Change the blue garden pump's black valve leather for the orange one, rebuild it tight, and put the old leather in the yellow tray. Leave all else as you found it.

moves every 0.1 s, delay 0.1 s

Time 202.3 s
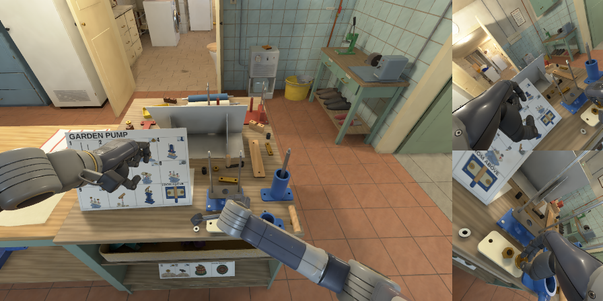C543 R512667341515599501497500600005t516536624i524556626m506556625r490543556l478542551e576626279 L454599335517595526478529407020t517477606i517428608m506457574r490460566l479461560e380546246 E500543

hold
hold
R501499499
R501500499t501509497i499495498m500495498
Rt500501500i500499500m500499500
Rt500499500i500501500m500501500
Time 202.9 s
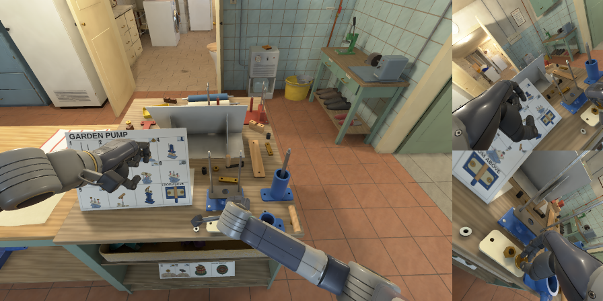C542 R512667341515599501497500600005t516536624i524556626m506556625r490543556l478542551e576627278 L454599335517595526478529407020t517477606i517428608m506457574r490460566l479461560e380546246 E500543

Rt500498500i500503500m500503500
Rt500497500i500504500m500504500
Rt500493500i500509500m500509500r500499502l500499501
Rt500488500i500513500m500513500r500498504l500499503
Rt500491500l501498506
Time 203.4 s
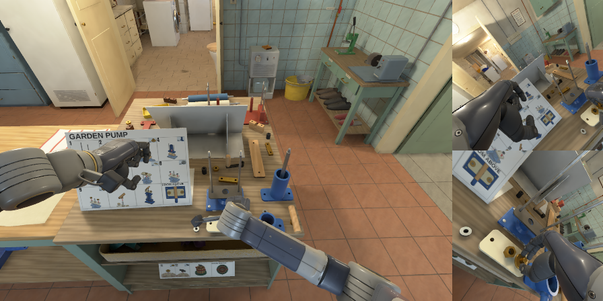C542 R512667341515599501497500600018t516530624i524563626m506563626r490542556l478541551e576627278 L454599335517595526478529407020t517477606i517428608m506457574r490460566l479461560e380546246 E500543

Ri499506500r500499506l500499504
Rr500499505
Rr500500504l500500502
Rr500500502
R501495499r500500502
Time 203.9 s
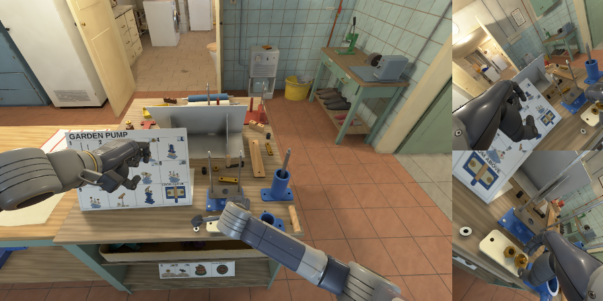C542 R512667341515599501497500600034t515522624i523571626m506571626r490541564l478540556e576627278 L454599335517595526478529407020t517477606i517428608m506457574r490460566l479461560e380546246 E500543

R501485500l501500502
R497477503500500501500t500493500i500507500m500507500r500500502e499492513
R490474509501500502500t500489500i500511500m500511500r500500501e495488520
R485476520502499503500t500494500i500506500m500506500l500499501e490486524
R484482533501499503500t500490500i500510500m500510500e487483527
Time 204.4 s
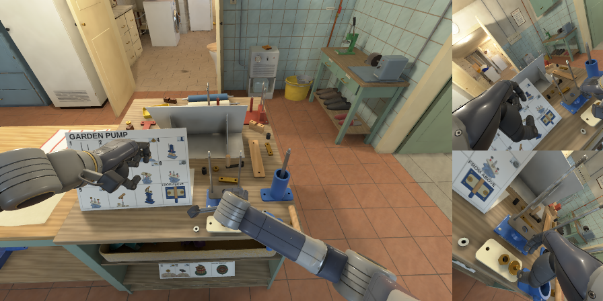C542 R509658345513599502497499600049t515515624i523579626m506579626r490541566l479540559e575624284 L454599335517595526478529407020t517477606i517428608m506457574r490460566l479461560e380546247 E500543

R487489542501499503500t500488500i500512500m500511500e486481527
R492496544e488482523
R498501539e489485517
R501501529e492489512
R503500519e496492507
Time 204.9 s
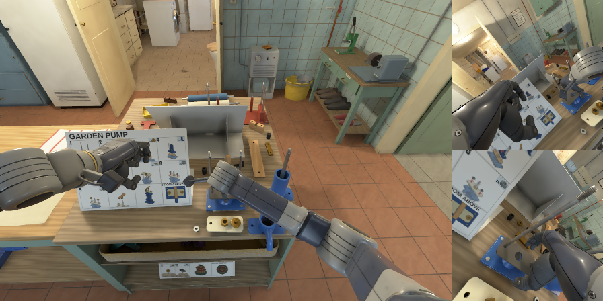C543 R504655364510599502496498600073t515503624i523591626m506591626r490541566l478539559e568614296 L454599335517595526478529407020t517477606i517428608m506457574r490460566l479461560e380546246 E500543

hold
hold
R503500499
hold
R502504499
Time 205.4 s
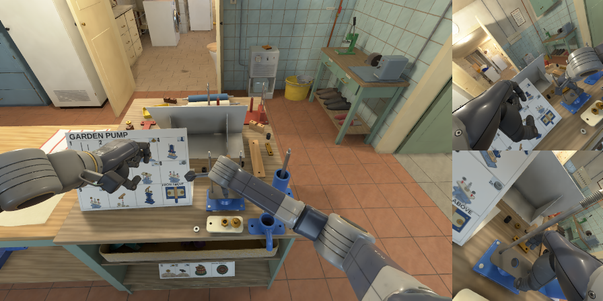C543 R504655369511599503496497600074t515502624i523591626m506591626r490540566l478539559e566612298 L454599335517595526478529407020t517477606i517428608m506457574r490460566l479461560e380546246 E500543

R501511499
R501517499
R501519498
R501517498
R501516498500501501500
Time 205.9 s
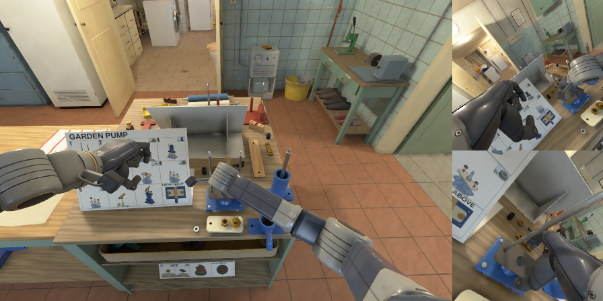C543 R504662369511599503496498600074t515502624i523591626m506591626r490540566l478539559e566614297 L454599335517595526478529407020t517477606i517428608m506457574r490460566l479461560e380546246 E500543

R501513499
R502507499
hold
hold
R501498500
R500497501t500504500i500498500m500496500
